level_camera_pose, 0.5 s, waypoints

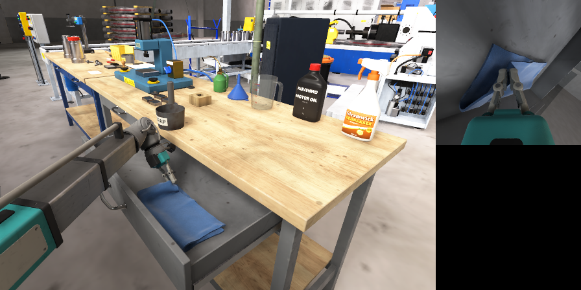R -147 487 693, 50 79 -35, 80 -58 -16, 3. Camera 1277, 1 45 89, 100 -2 0
R463622423550579465580442484003

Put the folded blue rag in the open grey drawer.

R468625427545587482555457429000
